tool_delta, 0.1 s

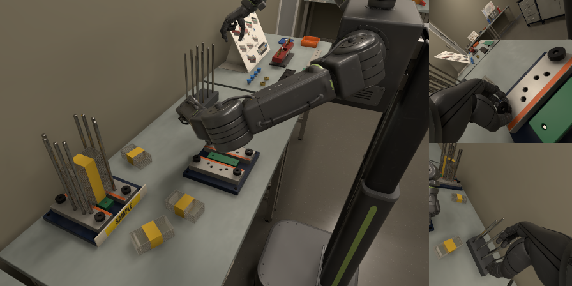R 74 357 1122, 0 100 0, -100 0 2, 38, tips 13 14 104, 20 65 106, 5 65 105, -8 34 55, -18 33 50. L -10 637 847, 0 100 1, -53 1 -85, 18, tips 16 -24 104, 24 -54 106, 5 -54 105, -8 -36 47, -18 -35 43. Base. Camera 691, 0 61 79, 100 -1 0

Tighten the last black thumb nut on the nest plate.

R501500500500500500499t500500500i500501500r500500500l500500500 L501500500500500502485t497483494i496510497m500508497r500501500l500500500 B500500500
